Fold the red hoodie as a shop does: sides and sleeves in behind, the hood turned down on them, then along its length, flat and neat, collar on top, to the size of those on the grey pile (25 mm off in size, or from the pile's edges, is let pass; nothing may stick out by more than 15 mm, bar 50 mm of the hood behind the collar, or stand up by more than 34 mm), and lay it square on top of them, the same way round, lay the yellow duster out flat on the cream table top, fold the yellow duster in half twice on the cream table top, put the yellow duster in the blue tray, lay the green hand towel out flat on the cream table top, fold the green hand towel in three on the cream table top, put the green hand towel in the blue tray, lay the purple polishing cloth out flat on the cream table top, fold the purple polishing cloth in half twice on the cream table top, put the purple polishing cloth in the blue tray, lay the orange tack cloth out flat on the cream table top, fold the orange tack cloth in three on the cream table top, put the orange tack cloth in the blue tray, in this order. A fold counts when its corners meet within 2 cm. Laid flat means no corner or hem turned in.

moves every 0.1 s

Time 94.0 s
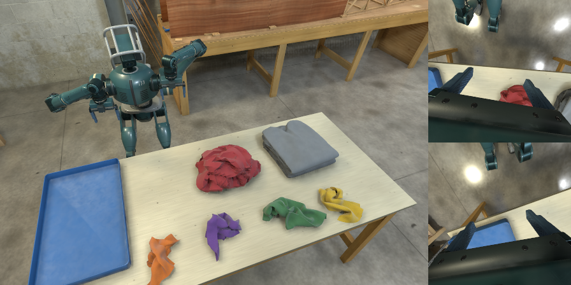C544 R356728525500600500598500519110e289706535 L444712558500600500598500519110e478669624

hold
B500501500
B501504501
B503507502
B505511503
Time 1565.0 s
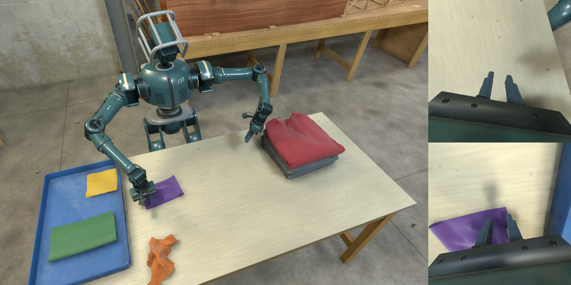C544 R420778426504600502410504457028e365697471 L547756515461591486514521597026e568696597

R500504500
R500506500
R500506500
R500506501
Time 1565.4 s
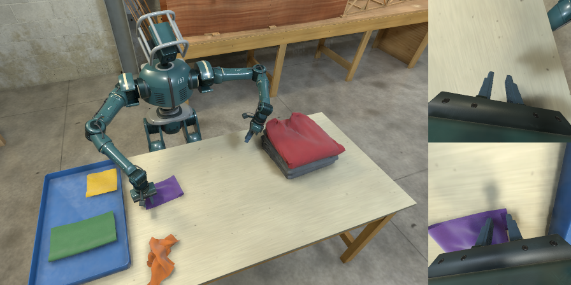C544 R420781426504600502410504457028e366698471 L547756515461591486514521597026e568696597

R500505501
R500505500
R500506499
R500505499
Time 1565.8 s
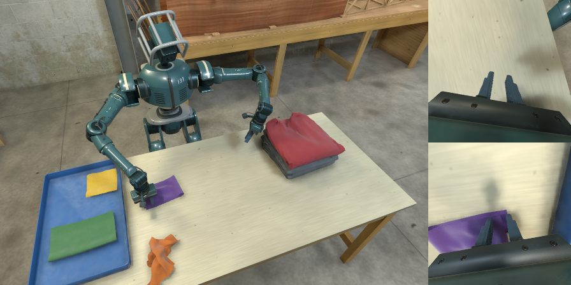C544 R420783426504600502410504457028e366699471 L547756515461591486514521597026e568696597

R500503500
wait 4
R500501500
hold
R500502500
hold
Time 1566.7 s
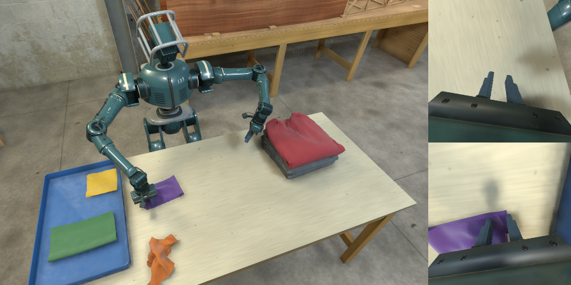C544 R420784426504600502410504457028e367700471 L547756515461591486514521597026e568696597

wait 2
R500502500500500500495
hold
R501502501500500500495
R501502501
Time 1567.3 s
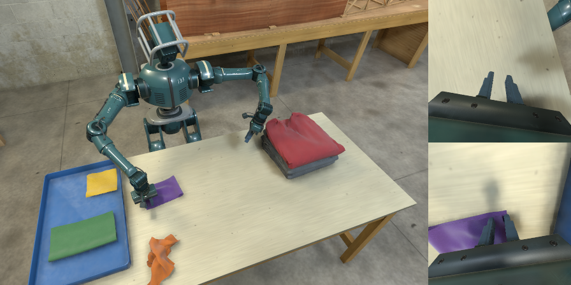C544 R421784426504600502410505457020e367700471 L547756515461591486514521597026e568696597

R501502501
R502502501500500501497
R502502501500500501493
R501502501
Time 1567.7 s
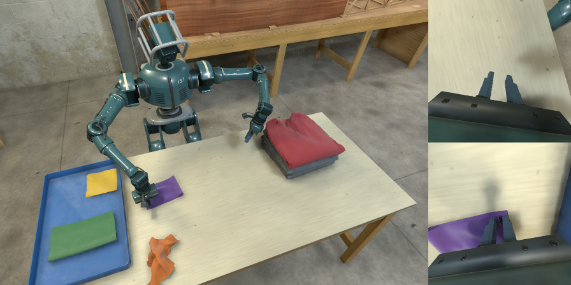C544 R421784426504600502410504457014e367700471 L547756515461591486514521597026e568696597

R501502501500500500500
R502502501500500500497
R502502501500500500496
R502502501
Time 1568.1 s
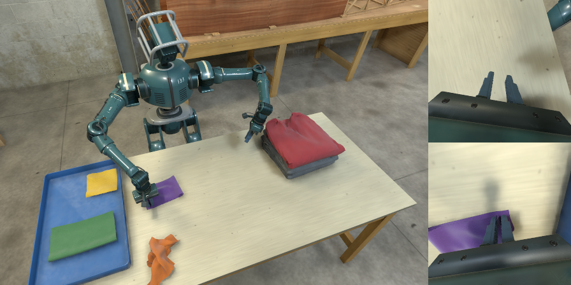C544 R422784427504600501410504457009e367699471 L547756515461591486514521597026e568696597

hold
R502502501500500500497
R502502501
R501502501
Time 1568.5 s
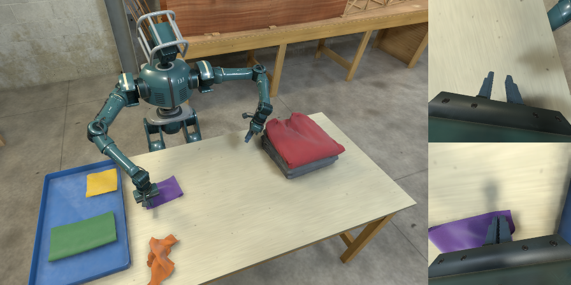C544 R423784427504600501410504457003e368699471 L547756515461591486514521597026e568696597

R502502501
R502502501
R501502501500500500495
hold
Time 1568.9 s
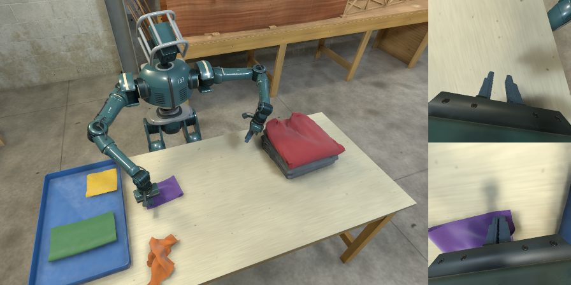C544 R423784427504600501410504457002e368699471 L547756515461591486514521597026e568696597

hold
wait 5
R501496500
R501490500
R500490498
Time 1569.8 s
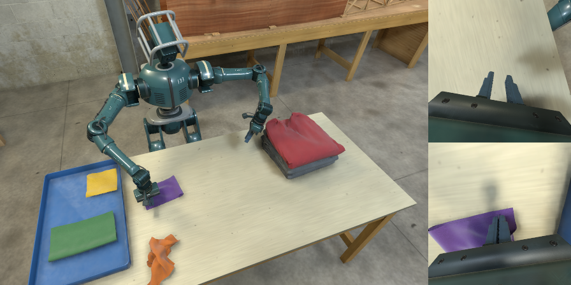C544 R424782427504600501410504457002e368698471 L547756515461591486514521597026e568696597

R499492497
R498494496
R498495496
R497499496
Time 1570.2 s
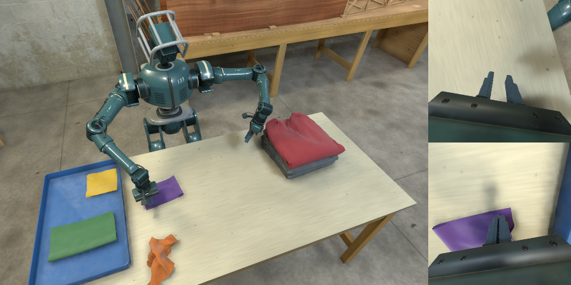C544 R423779426504600501410504457002e367697471 L547756515461591486514521597026e568696597

R497502496
R497504497
R498503497
R498502498
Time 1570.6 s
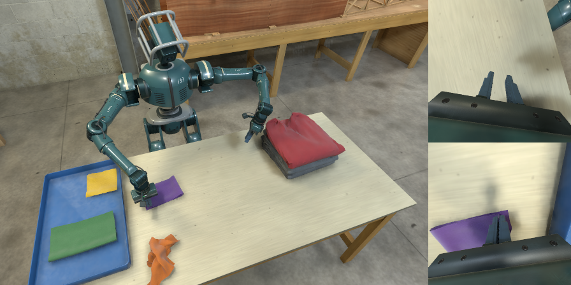C544 R422780424504600501410504457002e368698471 L547756515461591486514521597026e568696597

hold
hold
hold
R500503499
R501506499
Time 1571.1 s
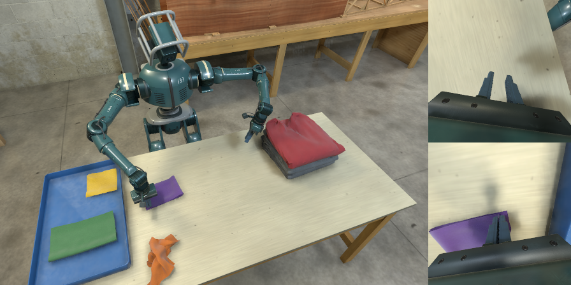C544 R421781424504600501410504457002e368699471 L547756515461591486514521597026e568696597

R502507500
R501507500500500500514
R498505500500500500508
R497502499500500500518
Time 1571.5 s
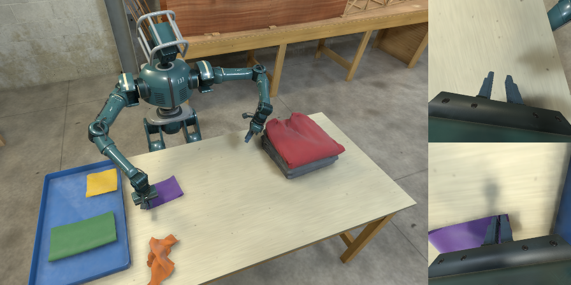C544 R422783424504600501410504457010e369700471 L547756515461591486514521597026e568696597

R496500498
R495500498500500500517
R494500498
R495500498500500500507
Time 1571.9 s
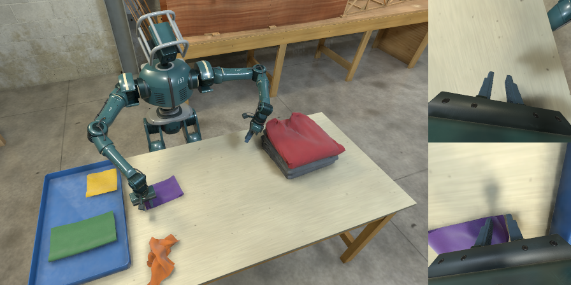C544 R419783423504600501410504457030e367700471 L547756515461591486514521597026e568696597

R496500498
R497500499
hold
hold
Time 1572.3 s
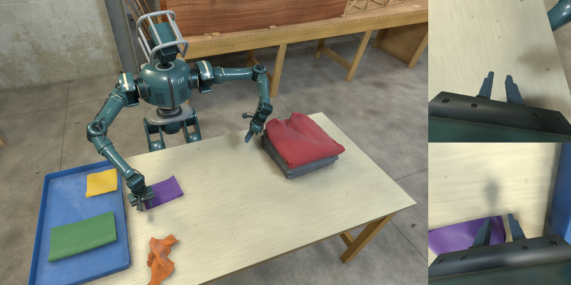C544 R418783422504600501410504457035e367700471 L547756515461591486514521597026e568696597

hold
R500498499
R500490499
R499482499500500500504
R495478498
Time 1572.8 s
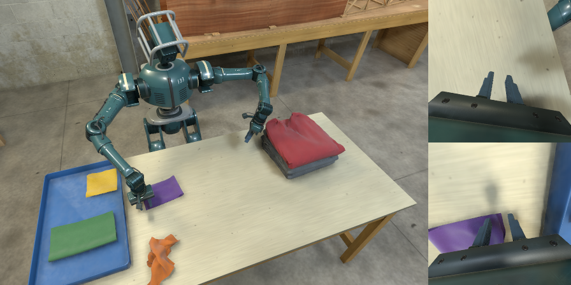C544 R418779422504600501410504457039e366698471 L547756515461591486514521597026e568696597

R491477496
R490478496
R491480496
R495488498
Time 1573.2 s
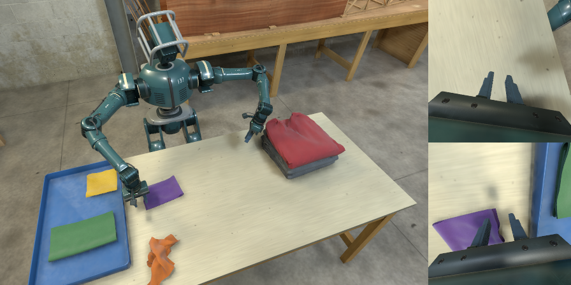C544 R414770420504600501410504457039e362694472 L547756515461591486514521597026e568696597

R498496499
hold
R500500500
hold
R501500500 B500499500
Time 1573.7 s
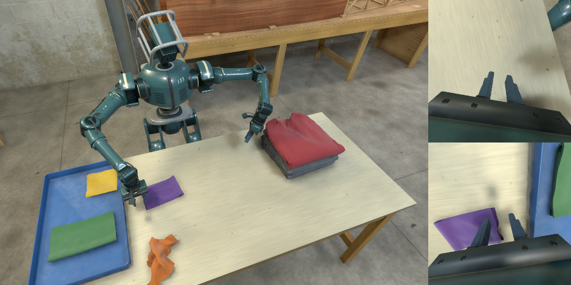C544 R413768420504600501410504457039e362693472 L547756515461591486514521597026e568696597

R503500501 B500497500
R504500502 B500496500
R505500502 B500494500
R508500502 B500493500
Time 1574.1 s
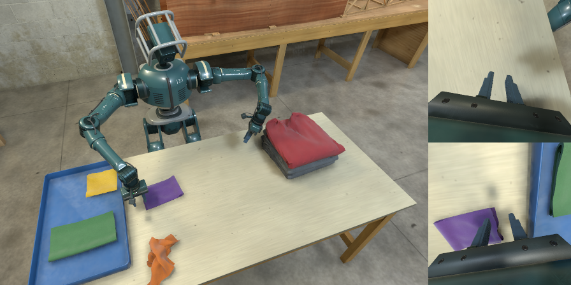C544 R413768420504600501410504457039e361693471 L545756515461591486514521597026e566696597

R509501502 B500491500
R510501503 B500490500
R510500504 B500489500
R512500504 B500488500
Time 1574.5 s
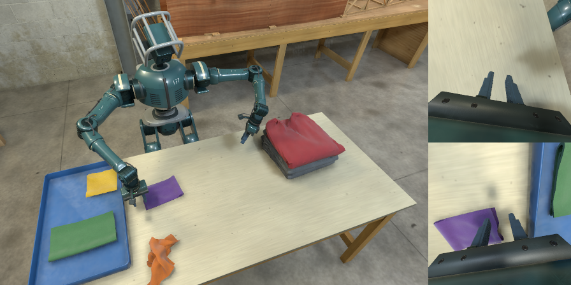C544 R414769420504600501410504457039e359693469 L541756513461591486514521597026e562696595

R513500504 B500486500
R513500504 B500486500
R514500505 B500485500
R516500505 B500484500
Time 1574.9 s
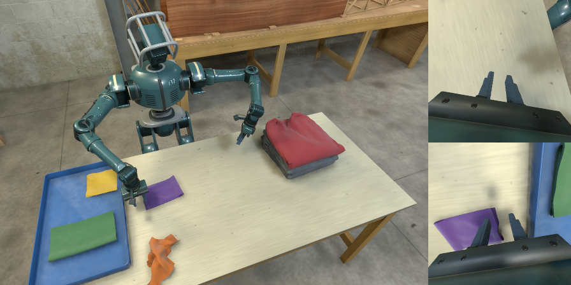C544 R414768420504600501410504457039e356693466 L534756511461591486514521597026e556696593

R516500505 B500484500
R514500505e511496498 B500484500
R515500505 B500484500
R515500505 B500485500
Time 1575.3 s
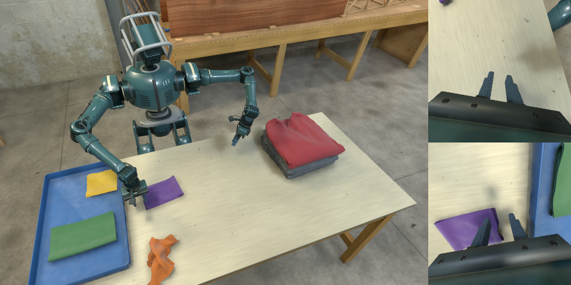C544 R414768420504600501410504457039e354692463 L528756508461591486514521597026e549696591

R515500505 B500485500
R514499505 B500485500
R513500505 B500485500
R512501504 B500487500
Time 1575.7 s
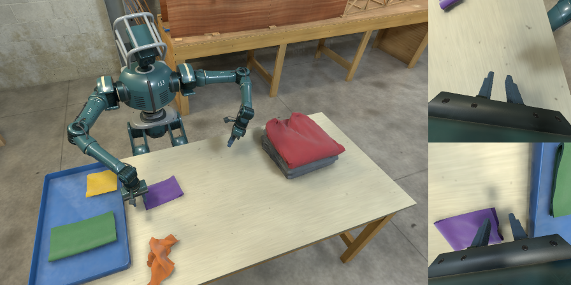C544 R414768420504600501410504457039e352693460 L521756506461591486514521597026e543696589

R512500504 B500488500
R511500504 B500489500
R509500503 B500490500
R508500502 B500492500
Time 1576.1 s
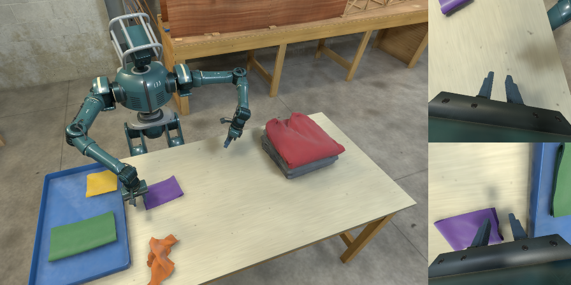C544 R414769420504600501410504457039e351693459 L517756505461591486514521597026e538696587

R507500502 B500493500
R506500502 B500494501
R503500501 B500496500
R502499500
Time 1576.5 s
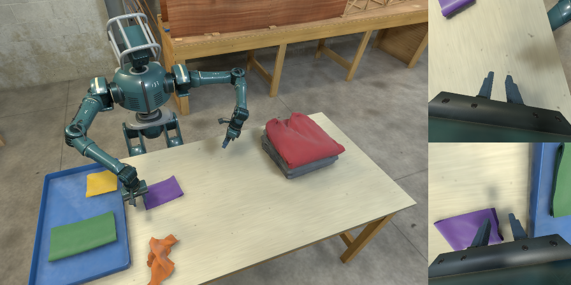C544 R413769420504600501410504457039e350693458 L515756504461591486514521597026e535696586

hold
hold
hold
hold
R500500500500507500504 L493502491502498498515
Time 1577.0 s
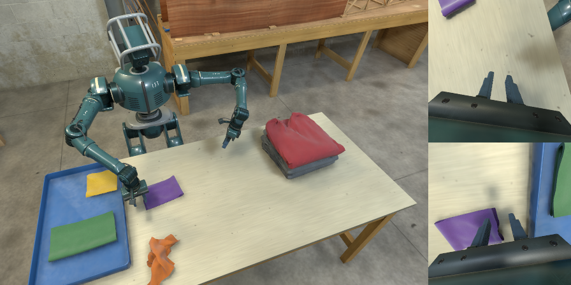C544 R414768420504600501410504457039e351693458 L515756504461591486514521597026e536696586

R501500501500515501500 L485503482504495496500
R500501501501517501500 L482502479505494496500
R500501501501517501500 L482502480505494496500
R500500501501518501500 L482502480504494496500
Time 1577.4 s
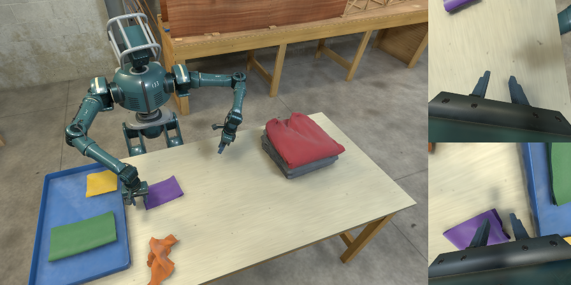C544 R414768420503600501403503477043e351693458 L509757497466593489508514599041e537697575

R501500501501517501500 L482502480504495496500
R501500500500517502500 L483502479504495496500
R500501500500517502503 L483502478505494495500
R500501501501517501500 L483502479505494495500
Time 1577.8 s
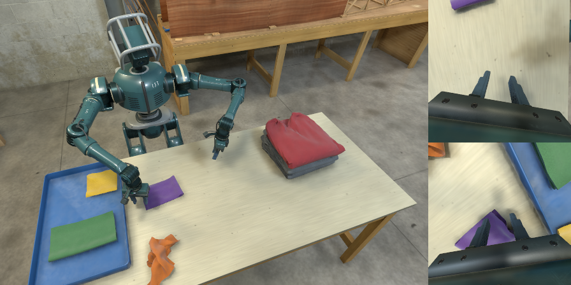C544 R414769420501600501400501507045e353692458 L500758486474596494499506600041e536699561

R501500501501517501496 L483503479504495496500
R501500501500516501500 L484503479504495496500
R501500501500517501500 L484502480504494496500e490496468
R500500501501517501500 L482501480504494496500
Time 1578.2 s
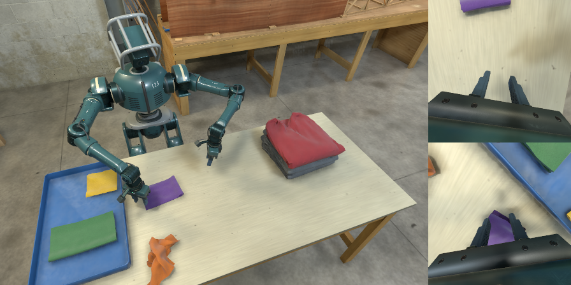C544 R415769421500600502406499533041e353692458 L493759477481598499490499600041e532699547

R500500501501517501500 L483500480504494496500
R501500501500517501500 L483501480505494496500
R501501501500517501500 L483503479504495496500
R503503502501516501500 L478508476503494496500
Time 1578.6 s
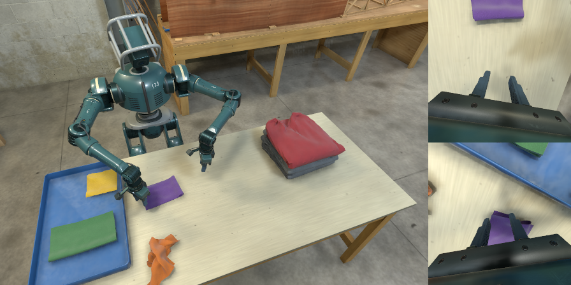C544 R415769421499600503418498557041e354692458 L485760467486599504482493598041e525698533

R505506503501516501500 L472514474502492496500
R506507504501516502500 L468518473501492496500
R506507503501516502500 L467518473500492496500
R506507503501516501500 L468516473500492496500
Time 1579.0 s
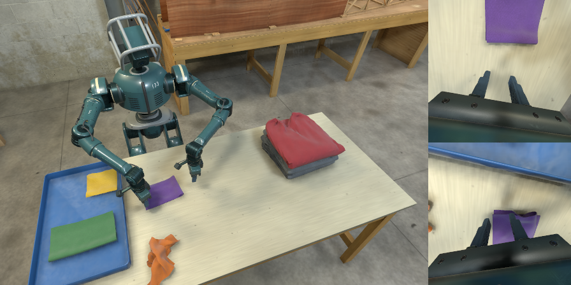C544 R417772423498600505435495575041e358694458 L472767455492600506469492595041e513702517

R505506503501516501500e507500501 L470515474501492496500
R505506503500515502500 L470516474501492496500
R506506503500514502500 L471516476500493497500
R504504503501509501500 L482510485
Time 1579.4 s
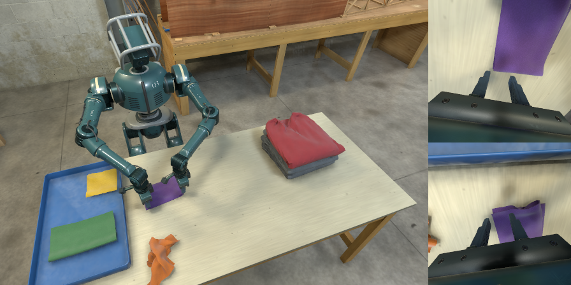C544 R420775424497600506454493589041e362695459 L459774444497600507458492590041e495705505

R502501501500503500500 L495503495499499499500
hold
hold
hold
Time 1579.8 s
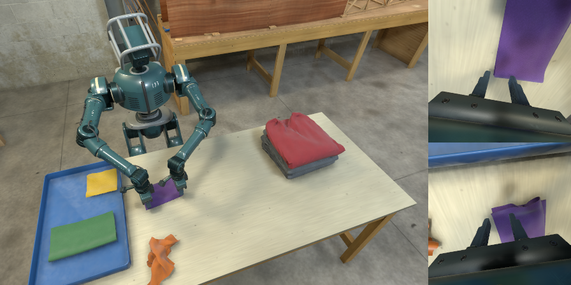C544 R420775425497600506457493590041e362695459 L458775442498600506457493590041e493706504

hold
R500505502 L497506498
R500510504 L493512496
R500513504 L491514496501500501500
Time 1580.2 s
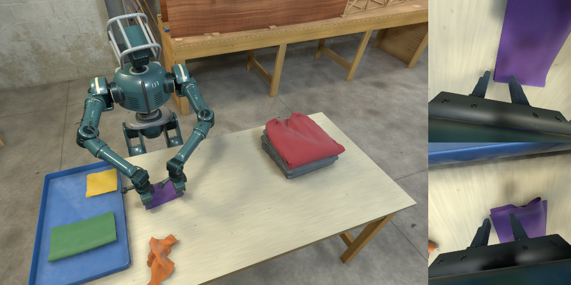C544 R420778426497600506457493590041e362696459 L456778441497600506457493590041e491707504

R500512503 L492513496
R501510502 L495511498
R501508500 L499508500
R500507500 L500506500
